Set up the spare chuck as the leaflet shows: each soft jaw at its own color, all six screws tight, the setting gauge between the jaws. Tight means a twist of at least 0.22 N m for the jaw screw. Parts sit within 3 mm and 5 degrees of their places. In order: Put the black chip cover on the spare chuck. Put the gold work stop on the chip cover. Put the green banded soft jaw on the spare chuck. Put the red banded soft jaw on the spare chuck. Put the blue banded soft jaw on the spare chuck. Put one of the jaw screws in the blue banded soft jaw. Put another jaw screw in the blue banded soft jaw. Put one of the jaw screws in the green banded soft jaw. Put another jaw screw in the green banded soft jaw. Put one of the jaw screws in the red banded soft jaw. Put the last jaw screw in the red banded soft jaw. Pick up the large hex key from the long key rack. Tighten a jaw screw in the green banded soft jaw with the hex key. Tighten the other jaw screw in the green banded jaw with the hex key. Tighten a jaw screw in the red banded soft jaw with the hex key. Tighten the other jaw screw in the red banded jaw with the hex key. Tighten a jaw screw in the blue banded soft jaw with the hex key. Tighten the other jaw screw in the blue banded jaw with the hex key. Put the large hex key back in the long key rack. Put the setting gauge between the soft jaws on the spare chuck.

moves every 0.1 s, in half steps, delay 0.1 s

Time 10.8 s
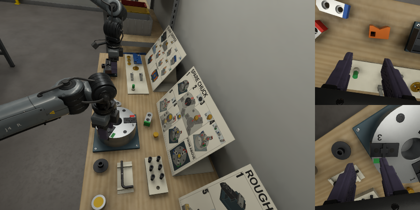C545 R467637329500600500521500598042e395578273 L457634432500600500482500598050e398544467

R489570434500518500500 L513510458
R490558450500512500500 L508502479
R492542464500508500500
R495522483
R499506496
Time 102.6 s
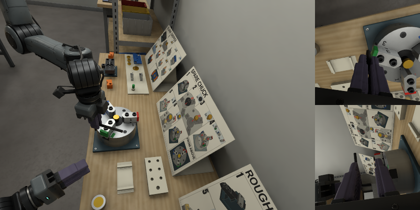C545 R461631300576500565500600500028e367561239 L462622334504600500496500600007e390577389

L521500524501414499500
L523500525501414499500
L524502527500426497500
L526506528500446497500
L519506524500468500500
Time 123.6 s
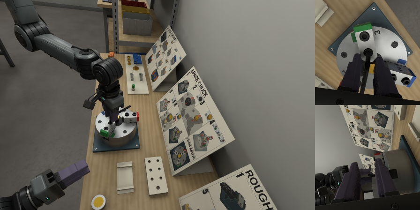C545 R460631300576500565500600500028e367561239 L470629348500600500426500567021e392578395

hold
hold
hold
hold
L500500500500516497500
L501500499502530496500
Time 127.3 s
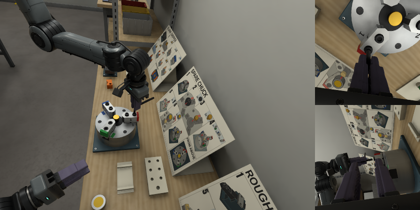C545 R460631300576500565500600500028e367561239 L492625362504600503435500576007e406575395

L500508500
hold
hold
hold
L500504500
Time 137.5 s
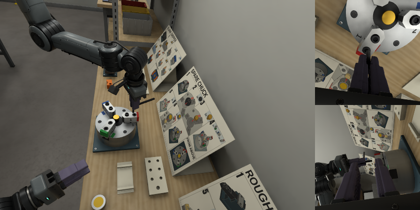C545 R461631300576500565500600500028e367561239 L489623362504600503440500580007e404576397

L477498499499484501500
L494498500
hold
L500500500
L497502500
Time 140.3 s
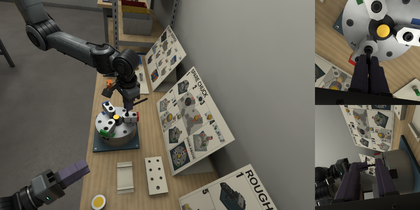C545 R461631300576500565500600500028e367561239 L485626361504600503435500576007e401577398

hold
L500502500
L500500500499498501500
L499500499500486500500
L499502499500480500500
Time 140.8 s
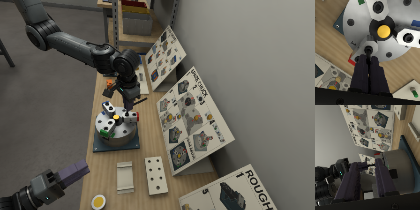C545 R461631300576500565500600500028e367561239 L484626361504600504431500573007e401577398

L501502499500510500500
L503502497500536500500
L501502501500506500500
L500502503500472500500
L498502504500496500500
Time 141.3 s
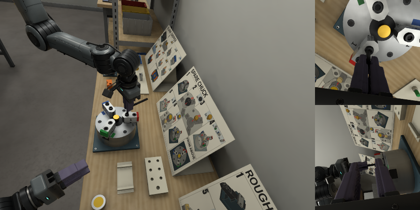C545 R461631300576500565500600500028e367561239 L485626361504600503431500572007e401576398

L499504501500532500500
L499504499500518500500
L499506499501490501500
L499506499501486501500
L499506499500494500500
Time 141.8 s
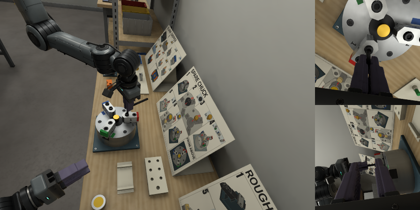C545 R461631300576500565500600500028e367561239 L485626361504600504435499576007e401576398

hold
hold
L497502500
L494500500500496500500
L494500500500480500500
L497502500500474500500
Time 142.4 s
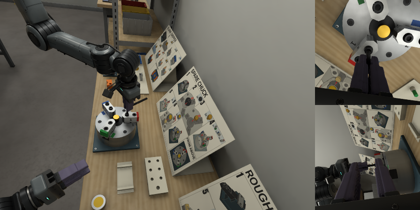C545 R461631300576500565500600500028e367561239 L484626361504600504432500573007e401577398

L501502499500514500500
L503502497500552500500
L503502500500510500500
L501500504500456500500
L500500503500492500500
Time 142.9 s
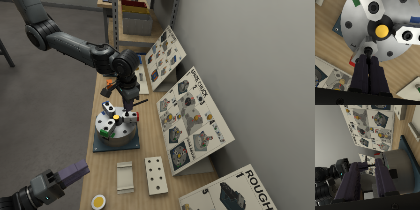C545 R460631300576500565500600500028e367561239 L484626360504600504433500574007e401576398

L499500501500546500500
L499502501500528500500
L499502501500484500500
L499502501500478500500
L500502500
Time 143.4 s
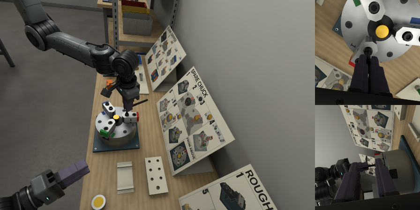C545 R461631300576500565500600500028e367561239 L484626361504600503435501576007e400577398

hold
hold
L500504500
L500508500500500500511
hold
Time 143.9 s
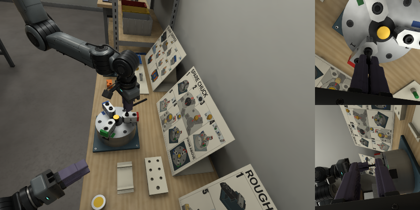C545 R461631300576500565500600500028e367561239 L484627361504600503435500576007e400577398

L500500500
hold
L500498500
hold
hold
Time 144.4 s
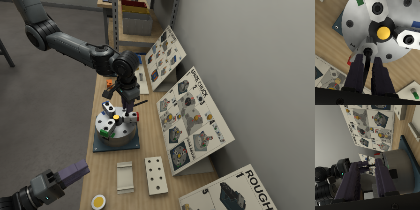C545 R461631300576500565500600500028e367561239 L484627361504600503435500576018e400577398

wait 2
L467502470507500499500
L437504452513500496500
L447506507513500496500
L482504576509498498500
L534500585504498499500
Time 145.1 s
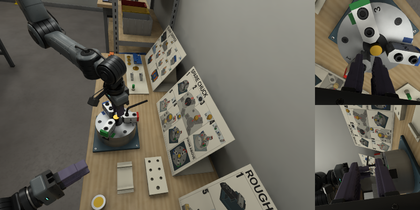C545 R460631300576500565500600500028e367561239 L475628363507599512434496575018e397577408

L575500553
L591500493
L578500449500498500500
L532498417
L482498408500498497500
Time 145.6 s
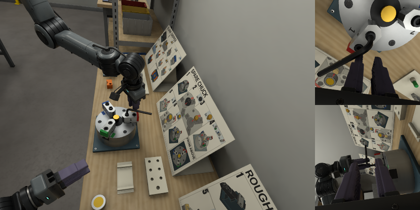C545 R461631300576500565500600500028e367561239 L493628359506599512433495574018e411574398

L432502440
L407502484
L419502541500498500500
L451502580
L507502591499498501500
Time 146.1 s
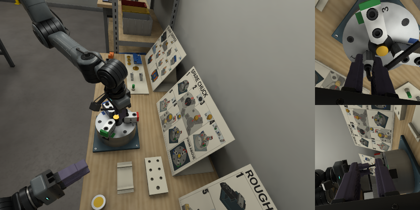C545 R460631300576500565500600500028e367561239 L474628360508599512432496573018e399577408

L556502574
L588500526500498500500
L592498473
L557498429501498499500
L510498407
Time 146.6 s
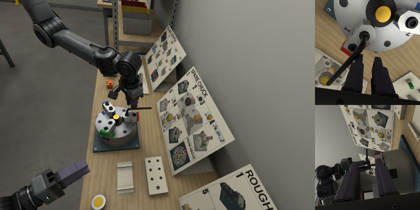C545 R461631300576500565500600500028e367561239 L493628362507599512431496572018e410574399

L453502421500498500500
L416502458
L409502515500498500500
L430502563
L480502588
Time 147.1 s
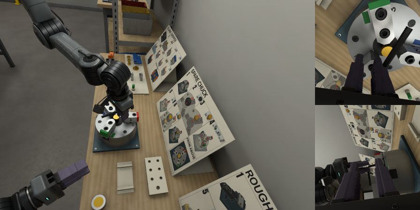C545 R460631300576500565500600500028e367561239 L475628357507599513430496571018e401576406

L533500587500498500500
L577500549
L595500503500498500500
L575498448
L537498413
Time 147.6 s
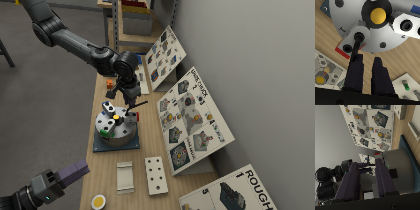C545 R461631300576500565500600500028e367561239 L490629367507599512429496570018e409575400

L479500411500498500500
L432500434
L410502487
L414502540500498500500
L454502580500498500500
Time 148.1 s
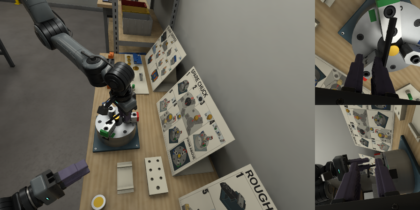C545 R461631300576500565500600500028e367561239 L476629355507599512428496569018e403576404

L504502594500498500500
L557502569500498500500
L590500531500498500500
L588498472
L562498428
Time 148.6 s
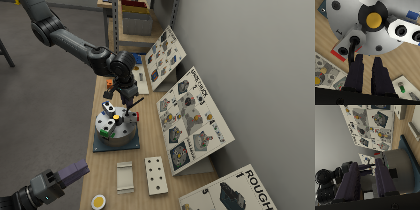C545 R461631300576500565500600500028e367561239 L488629368507599512427497568018e407575402

L506500411501498499500
L454500420
L417502462499498499500
L407502511
L433502563500498500500
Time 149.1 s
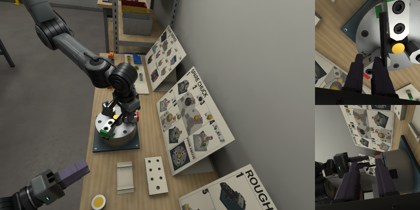C545 R461631300576500565500600500028e367561239 L481629351508599512426497567018e404576402

L477502591499498501500
L536500584496498504500
L571500557494498505500
L555498528
hold
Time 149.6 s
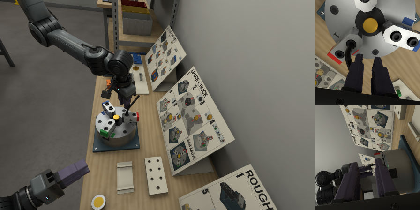C545 R461631300576500565500600500028e367561239 L484629370505599509425498566018e401576404

L499502501
hold
L501498501
L497484503
L493468504499500499506e490502507
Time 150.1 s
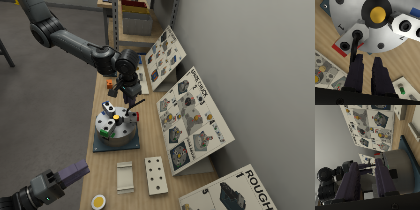C545 R461631300576500565500600500028e367561239 L484628371505599509425497566018e401576405

L498470483494500503500
L504486456490500507500
L507500448487500506500
L500514462490500507500
L498522480
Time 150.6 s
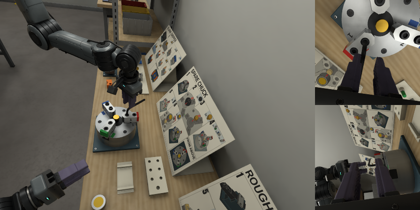C545 R461631300576500565500600500028e367561239 L485624363501600501425500566024e402576396

L499522493499500501476
L500516500
L500510500
hold
hold
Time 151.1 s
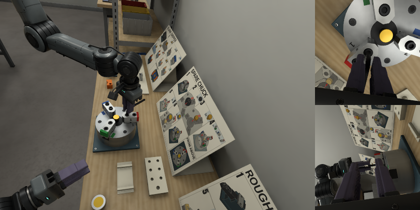C545 R461631300576500565500600500028e367561239 L484629361499600500425500566008e401576395

hold
hold
L500500500500516497500
L501500499502530496500
L501500499502534496500
L501500499500534497500
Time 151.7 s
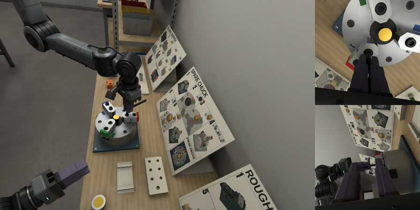C545 R460631300576500565500600500028e367561239 L484629361502600501435500576007e400577396

L501500499501534499500
L500500497503536497500
L500500497503536497500
L500500497501534499500
L501500499501522499500
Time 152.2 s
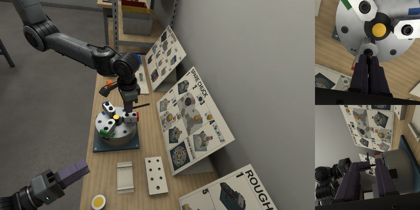C545 R460631300576500565500600500028e367561239 L484629360505600501464501593008e399577396

hold
hold
L500500500501486501500
L500500500501470501500
L500494500500476500500
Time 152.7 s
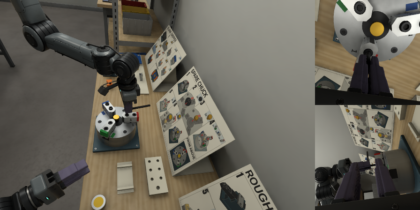C545 R461631300576500565500600500028e367561239 L484629360504600502459500591008e400577397

L499486501
L491478505500496500500
L480474513500494500500
L458474528500488500500
L439480539500482500500
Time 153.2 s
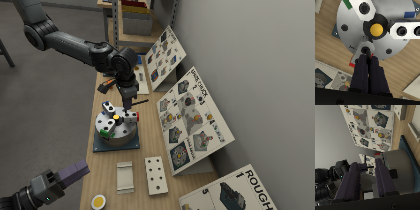C545 R461631300576500565500600500028e367561239 L481623362505600502450501587007e395578401

L430492548501478501500
L430500548501478501500
L446504536500486500500
L462506524500494500500
L482504510
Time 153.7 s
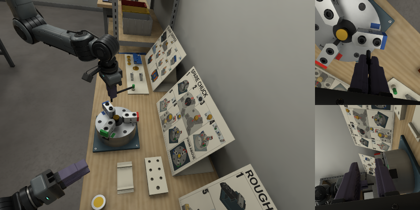C545 R460631300576500565500600500028e367561239 L464622374504600503436500577007e380578411

L496502504
hold
hold
L492508494
L486514488
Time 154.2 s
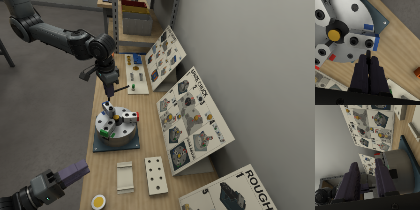C545 R461631300576500565500600500028e367561239 L462623375504600503436500577007e379578411

L490514492
L497512497
L500510500
L500508500
hold
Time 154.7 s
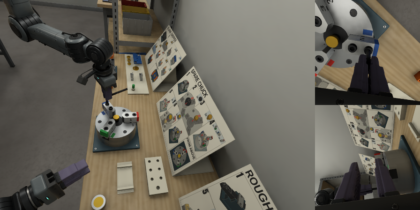C545 R460631300576500565500600500028e367561239 L461626373504600503436500577007e378578411

L500502500
hold
hold
L500504500
L500506500500498500510
hold
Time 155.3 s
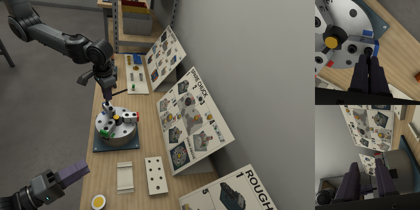C545 R461631300576500565500600500028e367561239 L461627373504600503436500577007e378578411

L500500500
hold
L500498500
hold
hold
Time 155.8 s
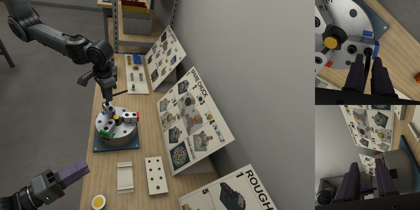C545 R461631300576500565500600500028e367561239 L461627373504600503435500576017e378578411

hold
hold
L467502470507500499500
L436504453511500498500
L446504511511500498500
L481502574510500496500
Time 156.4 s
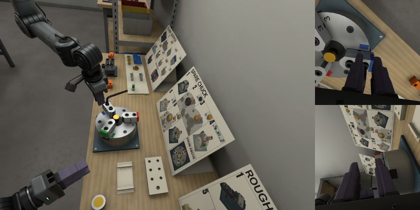C545 R460631300576500565500600500028e367561239 L451628372506599511435496576017e379576422

L534500582506498497500
L575500553
L589500495
L579500447500498500500
L535500417
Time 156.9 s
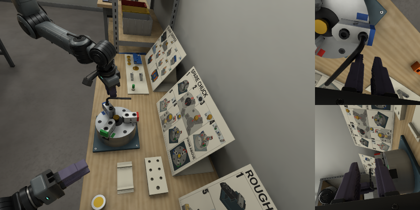C545 R461631300576500565500600500028e367561239 L468628376506599512434495575017e387577416

L482500408
L432502440499498499500
L407500484
L419500541
L452502581
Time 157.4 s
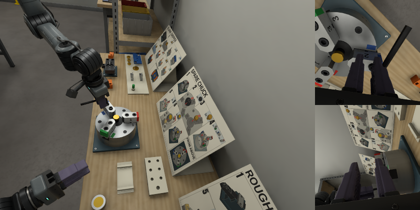C545 R460631300576500565500600500028e367561239 L452628367507599512433496574017e383575423

L508502590500498500500
L557500572
L587500524500498500500
L590500475500498500500
L557498429
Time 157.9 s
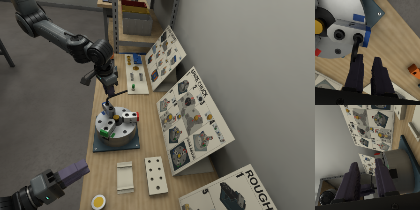C545 R460631300576500565500600500028e367561239 L466628379507599512432496573017e385577417

L509498406501498499500
L453502424
L416502460500498500500
L410502517
L430502563
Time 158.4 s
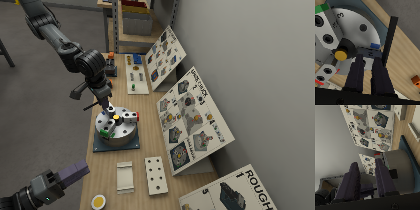C545 R461631300576500565500600500028e367561239 L453628368507599513431496572017e386576421

L480500588499498501500
L534500585
L577500546500498500500
L593500502
L575498448501498499500
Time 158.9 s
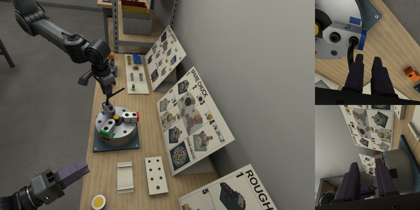C545 R461631300576500565500600500028e367561239 L466629379507599512430496571017e383576418

L538500414
L480500413
L431500436500498500500
L409502488
L414502540497498500500
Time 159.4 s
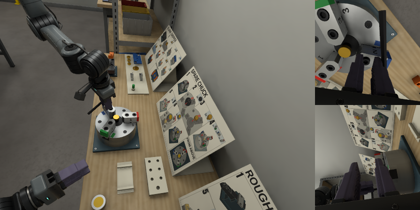C545 R461631300576500565500600500028e367561239 L457629364507599513429496570017e389576419

L455502578
L505502592500498500500
L559500568
L591498529
L588500472500498500500
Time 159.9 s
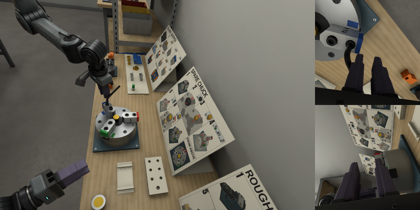C545 R460631300576500565500600500028e367561239 L462629381507599512428497569017e381576420

L560500427
L504500410501498499500
L453500421
L417500465
L407500514500498500500
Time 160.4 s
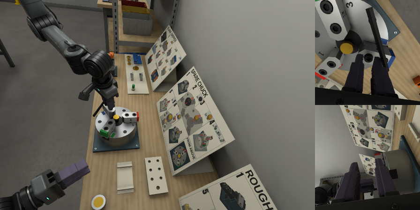C545 R461631300576500565500600500028e367561239 L459629363507599513427497568017e390576418

L435502562
L479502590499498501500
L536500581494498503500
L571500557493498504500
L554500530
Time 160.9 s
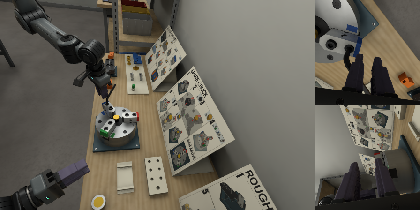C545 R460631300576500565500600500028e367561239 L459629382505599509426498567017e377576419

L519500509
hold
L501500499500500500500
hold
hold
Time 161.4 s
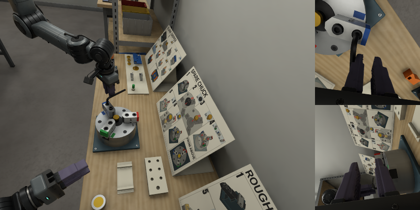C545 R461631300576500565500600500028e367561239 L461629383505599509425498567017e379576418

L499498501
L496480504
L493466501499500501507
L500474476494500503500
L504488451488500505500
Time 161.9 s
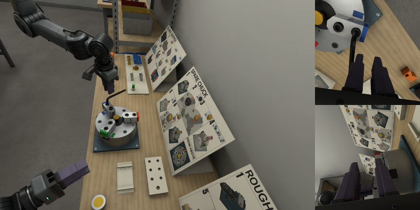C545 R460631301576500565500600500028e367561239 L460624382504600507425498567017e379576418

L504504451488500508500
L502516466491500505500
L499522484
L497522494499500501476
L500516500
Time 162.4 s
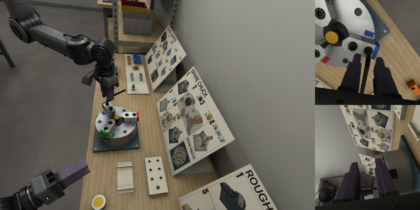C545 R460631300576500565500600500028e367561239 L461628373500600500425500567024e379578409

hold
L500502500
hold
hold
hold
